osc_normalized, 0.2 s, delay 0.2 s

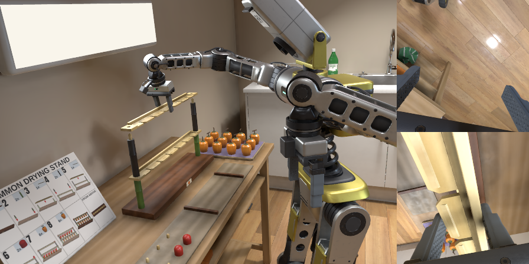R 499 -411 1132, -13 -22 -97, 87 -50 0, 46. L 220 400 1131, 0 0 -100, 0 100 0, 110. Base. Camera 477 1035 1489, -7 -95 -31, -99 10 -9

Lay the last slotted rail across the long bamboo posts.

[-0.002, 0.004, -0.052, 0.000, 0.000, 0.000, 0.35, 0.000, 0.000, 0.000, 0.000, 0.000, 0.000, -1.00, 0.000, 0.000, 0.000]
